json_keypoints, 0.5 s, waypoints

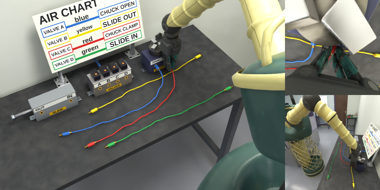R 768 -601 55, 0 0 -100, -29 -96 0, 13. Base. Camera 60 306 1131, 46 -47 -75, -73 -69 -2
{"arm": {"points": [768.2, -601.0, 174.9, 773.0, -584.6, 55.0, 763.2, -616.4, 54.9]}, "base": [0.0, 0.0, 0.000]}

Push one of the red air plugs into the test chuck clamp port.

{"arm": {"points": [769.6, -598.8, 183.1, 774.8, -583.3, 63.1, 765.5, -613.6, 63.0]}}
